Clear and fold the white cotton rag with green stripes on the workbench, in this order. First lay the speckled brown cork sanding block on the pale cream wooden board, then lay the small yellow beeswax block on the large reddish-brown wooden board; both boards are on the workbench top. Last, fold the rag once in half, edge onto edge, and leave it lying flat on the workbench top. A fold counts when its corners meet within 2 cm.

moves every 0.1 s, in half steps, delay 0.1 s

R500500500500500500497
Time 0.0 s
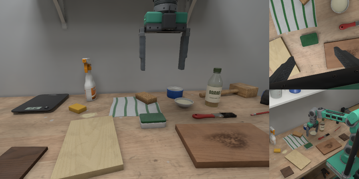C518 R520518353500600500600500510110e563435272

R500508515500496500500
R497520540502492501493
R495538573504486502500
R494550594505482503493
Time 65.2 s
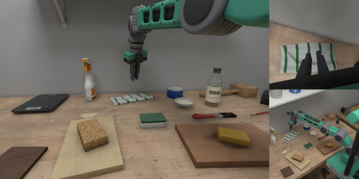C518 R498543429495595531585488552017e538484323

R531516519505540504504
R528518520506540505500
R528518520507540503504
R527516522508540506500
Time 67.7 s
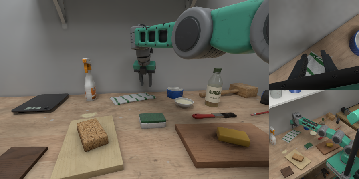C518 R515556441512590542596500471038e536496327

R499546502e504510502
R499532502e504500500
R498520499
R500516500500498500497
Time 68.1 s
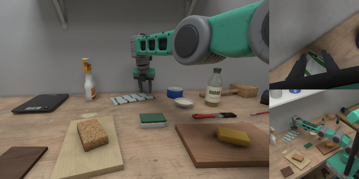C518 R515565442513590542596500471043e536499328

Re499490502
hold
hold
hold
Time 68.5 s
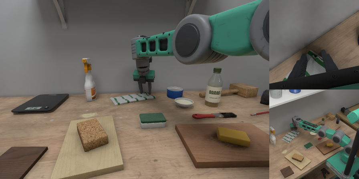C518 R515567442512590542596500472040e536498328

R500500500500500500497
hold
R500500500500500500497
hold
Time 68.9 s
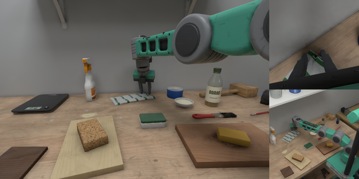C518 R515567442512590542596500472037e536498328

R500500500500500500497
hold
R500500500500500500497
hold
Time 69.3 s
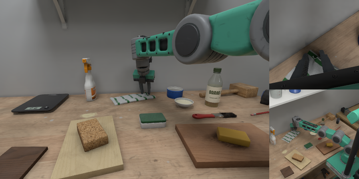C518 R515567442512590542596500472031e536498328

R500500500500500500497
hold
R500500500500500500497
hold
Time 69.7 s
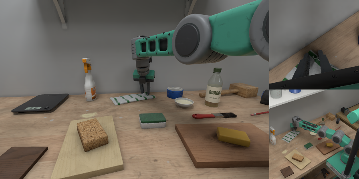C518 R515567442512590542596500472025e536498328

R500500500500500500497
hold
R500500500500500500497
hold
